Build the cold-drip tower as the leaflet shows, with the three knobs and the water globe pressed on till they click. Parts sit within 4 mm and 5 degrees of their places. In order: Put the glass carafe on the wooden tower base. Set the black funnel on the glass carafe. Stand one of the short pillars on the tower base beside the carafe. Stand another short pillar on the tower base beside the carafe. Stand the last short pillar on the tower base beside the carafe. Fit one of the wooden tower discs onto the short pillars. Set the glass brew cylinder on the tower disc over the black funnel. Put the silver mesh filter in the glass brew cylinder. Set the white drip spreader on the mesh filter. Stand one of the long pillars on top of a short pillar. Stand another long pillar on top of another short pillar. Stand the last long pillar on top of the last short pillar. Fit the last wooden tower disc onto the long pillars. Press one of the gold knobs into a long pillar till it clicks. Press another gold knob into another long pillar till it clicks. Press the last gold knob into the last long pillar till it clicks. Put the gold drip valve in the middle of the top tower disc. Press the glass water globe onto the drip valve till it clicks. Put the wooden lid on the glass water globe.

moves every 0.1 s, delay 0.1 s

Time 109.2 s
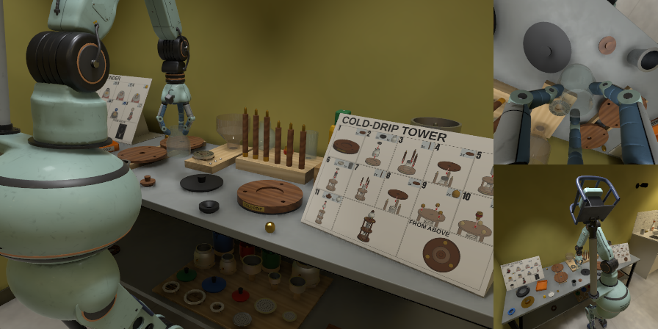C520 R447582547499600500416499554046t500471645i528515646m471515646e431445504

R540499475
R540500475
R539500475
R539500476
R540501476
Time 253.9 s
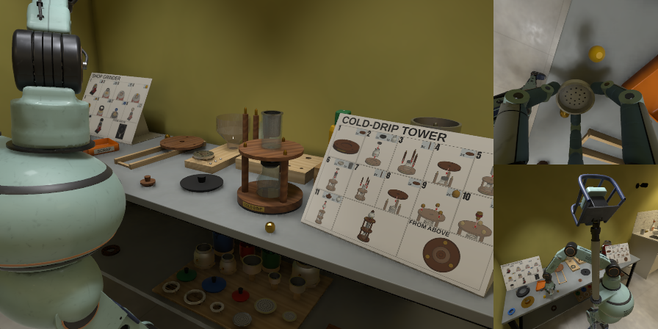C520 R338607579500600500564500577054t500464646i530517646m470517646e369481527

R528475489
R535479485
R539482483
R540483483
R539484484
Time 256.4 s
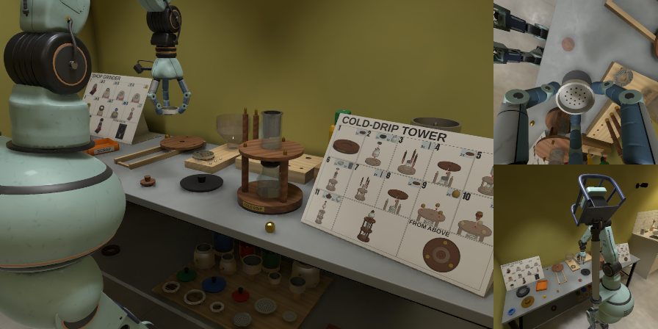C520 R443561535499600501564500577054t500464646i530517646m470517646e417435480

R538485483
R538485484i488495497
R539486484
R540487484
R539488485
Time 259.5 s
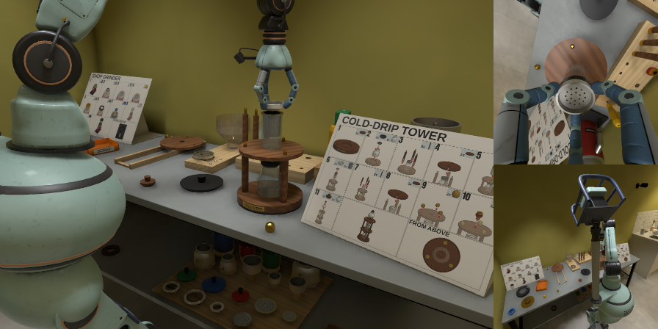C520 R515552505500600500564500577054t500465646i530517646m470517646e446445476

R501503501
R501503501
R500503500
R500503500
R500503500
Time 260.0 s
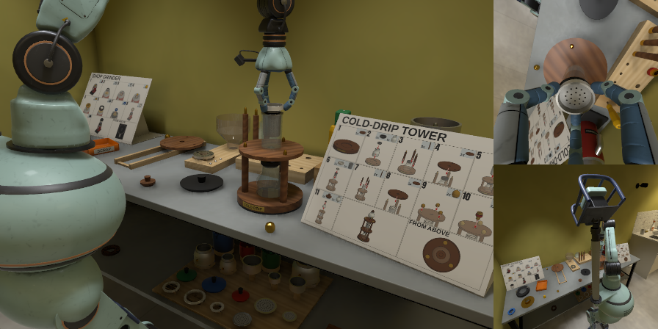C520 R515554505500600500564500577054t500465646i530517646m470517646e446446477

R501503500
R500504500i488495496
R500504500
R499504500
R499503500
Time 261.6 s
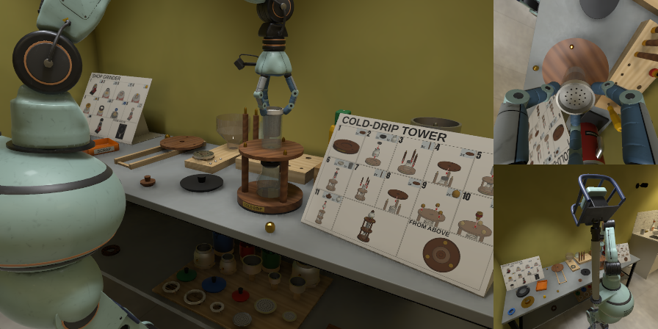C520 R515556505500600500564500577056t500464646i530518646m468518646e447446477

Rt500491500i509505500m492505500
Rt500491500i509505500
Rt500494500i506503500
hold
hold
hold
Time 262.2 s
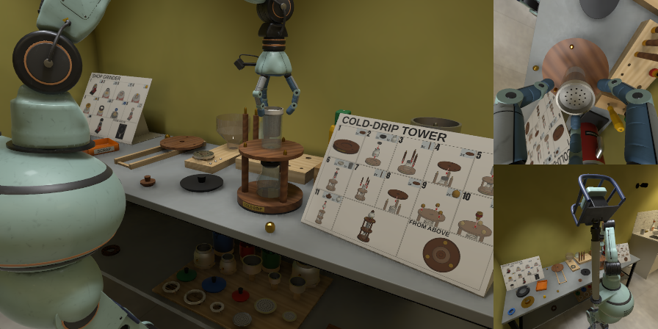C520 R515556505500600500564500577076t500454646i539523646m460523646e447446477

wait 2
R500495500
R501489500
R501483501
R500479502
R500475507500501500500
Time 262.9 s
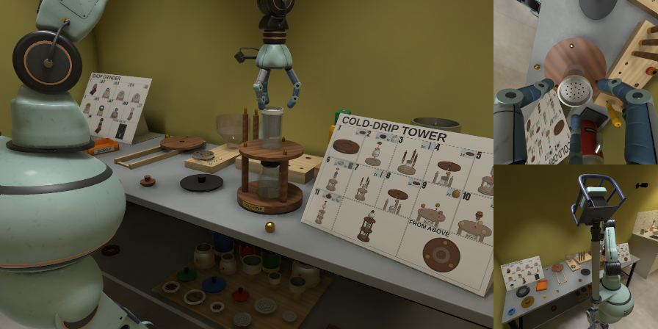C520 R515550506500600500564500577076t500454646i539523646m460523646e446445476

R501474515500502500500t500501500i499499500m501500500
R500484526500503500500t500504500i495497500m506497500
R500496535500505500500t500505500i496498500m504498500
R500504539500508500500t500501500i499500500m501500500
R499506541500509501500t500504500i495497500m505497500
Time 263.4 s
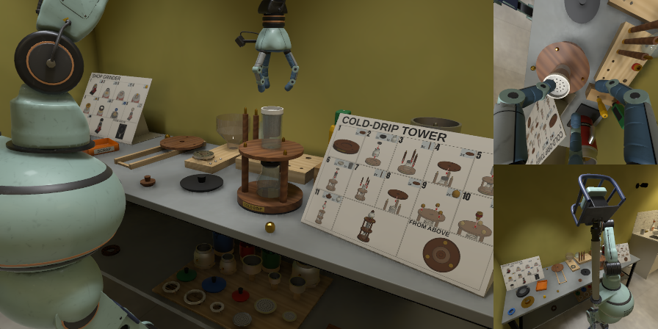C520 R515543521500600500570500572068t500458646i536521646m464521646e445447481

R499506541500509500500t500504500i496498500m504498500
R500506541501509500500t500510500i496497500m504497500
R501507541501510500500t500505500i496498500m504498500
R501507540501510500500t500505500i496498500m504498500
R501505538501509500500t500505500i496498500m504498500
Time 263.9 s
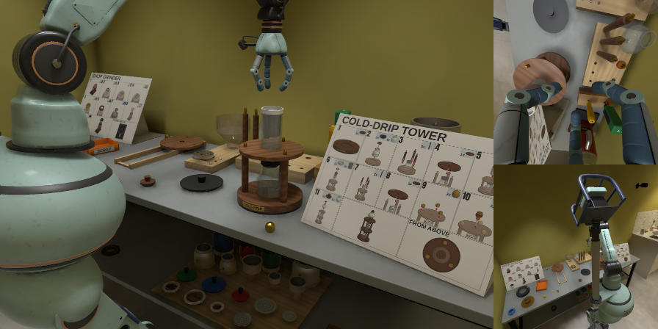C520 R515546543499600500582501558054t500466646i530518646m470518646e450456492

R501503537500508500500i496498500m504498500
R501504536500507499500t500505500i496498500m504498500
R500505534501506499500i497498500m503498500
R499509527501504500500i497498500m503497500
R499513520501502500500t500502499i497498499m503498499
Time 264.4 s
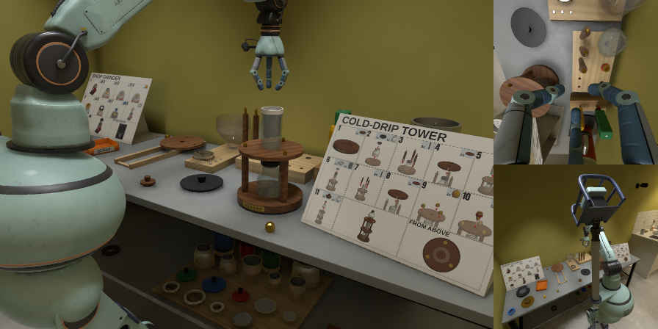C520 R515548560500600500588500548042t500472646i525515646m474515646e453466501

R500516512t500501500i499499500m502499500
R500517507t500503499i497498499m503498499
R500516503t500506498i493495497m507496497
R500514501t500501500i499499500m501499500
R500511500t500497502i502501502m498501502
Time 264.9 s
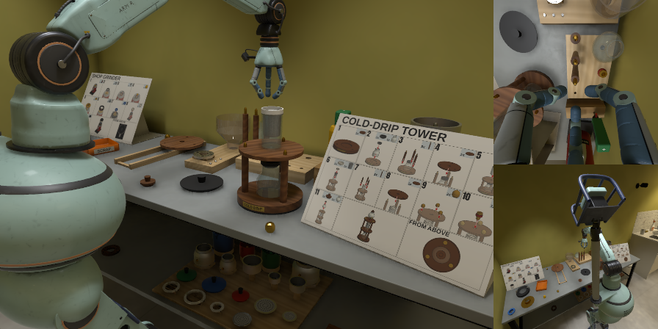C520 R515557565500600500588500547029t500477645i520511644m480511644e455473506

R500510500500501500500t500496502
R500508500
R499507500500500500500t500499500
R499506499
R500505500
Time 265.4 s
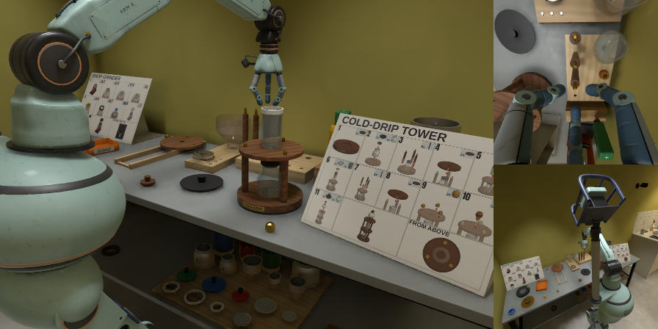C520 R514562565500600500589500546037t500473647i523513647m477513647e455474506

R500503500
hold
hold
R500503500
R500506500
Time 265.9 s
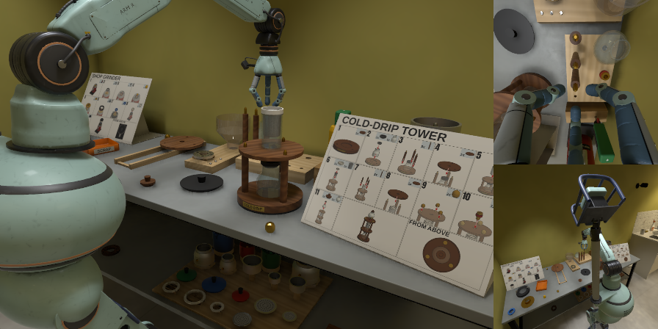C520 R514563565500600500589500546037t500473647i523513647m477513647e455474507

R500509499
R500512499t500501500i499500500m501500500
R500514499
R500515500
R499515500
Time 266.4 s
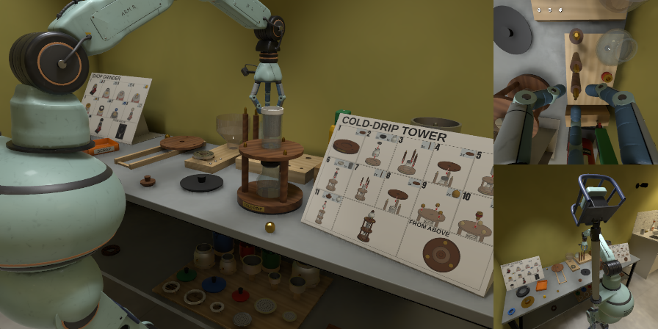C520 R514569565500600500589500546036t500474647i522513647m478513647e456477507

R499513500t500501500
R500510500
R500509499
R500508499
R501506500
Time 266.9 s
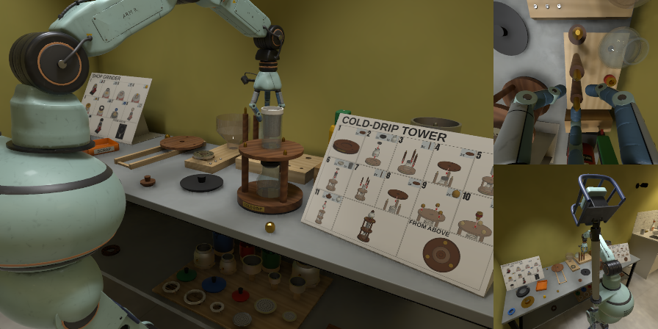C520 R514575565500600500589500546035t500475647i522513647m478513647e457479508

R501505500
R500505500
hold
R500501500
hold
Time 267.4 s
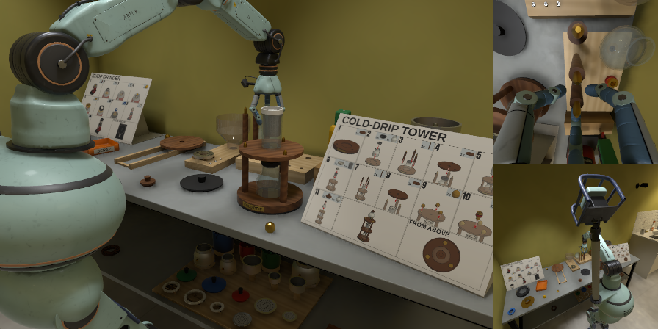C520 R514577564500600500589500546035t500475647i522513647m478513647e457480509

hold
Rt500502499i497498499m503498499
R500499501t500506498i492495497m508495497
Rt500510500i491494500m509494500
Rt500510501i491495501m509495501
Rt500500501i500500501m500500501
Rt500503498i493496496m507496496
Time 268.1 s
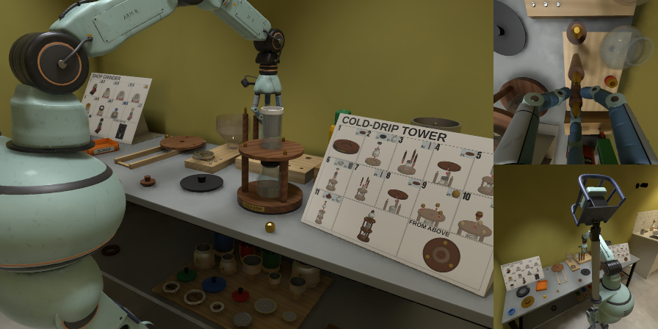C520 R514577565500600500589500546018t500483647i515508647m485508647e457480509

Rt500508494i487493491m513493491
Rt500511494i485492491m515492491
Ri487493492m513493492
hold
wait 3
R500498500
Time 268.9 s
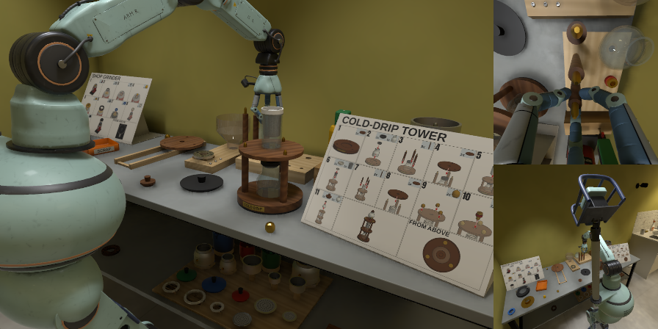C520 R514577565500600500589500546015t500484645i513507645m487507645e457480509

R500495500
R500491500
R500489499
R500486500
R500483500
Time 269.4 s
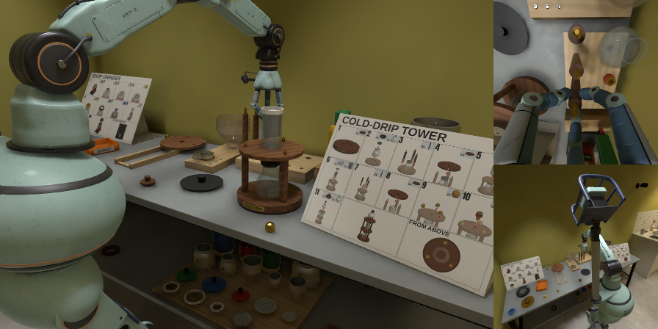C520 R514573565500600500589500546015t500484645i513507645m487507645e457478508

R500480500
R500478499
R501476497
R503474492
R504473486
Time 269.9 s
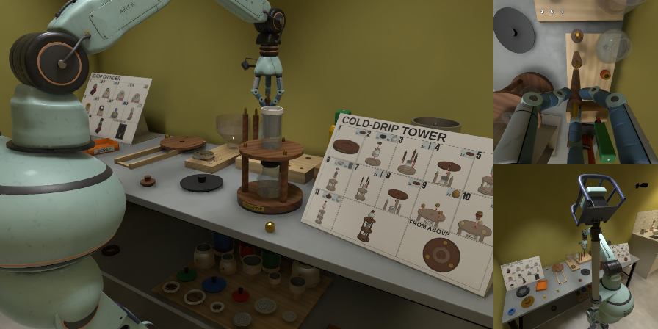C520 R515561564500600501589500546015t500484645i513507645m487507645e455474506

R504473482
R505475479
R505476478
R505477478i488493493m512492493
R505478478
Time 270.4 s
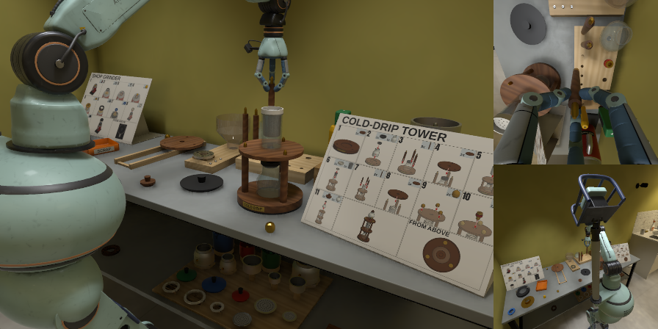C520 R518546552500600501589500546015t500484645i513507645m487507645e453463497

R504480477
R504483477
R505486477
R506491477
R505495478
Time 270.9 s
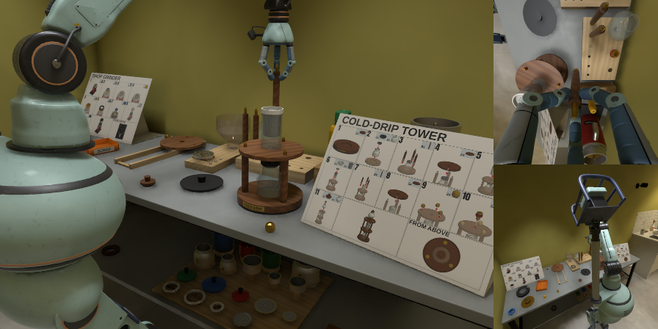C520 R520538539500600501589500546015t500484645i513507645m487507645e451456490

R504497480
R504499481
R504500482
R504500483
R503500485
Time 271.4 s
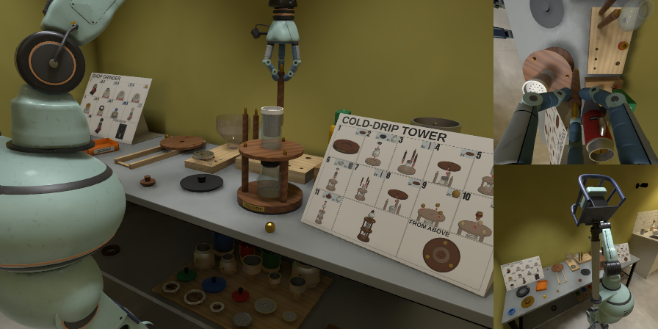C520 R522537530500600501589500546015t500484645i513507645m487507645e451453486

R502501487
R503500487
R503501488
R502502490
R502503493
